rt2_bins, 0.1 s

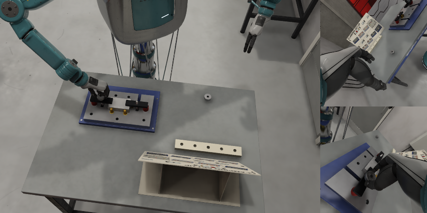R 263 -334 110, 0 0 -100, 47 88 0, 19, tips 16 23 124, 15 69 126, 6 45 69. L 374 369 259, 1 1 -100, -63 77 0, 83, tips 15 2 125, 21 -95 126, 4 -96 125. Base. Camera 1033 -456 1180, -47 27 -84, 44 90 4

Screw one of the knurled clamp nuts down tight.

0 128 128 128 128 128 128 188 127 127 128 128 128 128 128 128 128 128 128 128 128 128 128 36 128 128 128 128 128 128 128 128 128 128 128 128
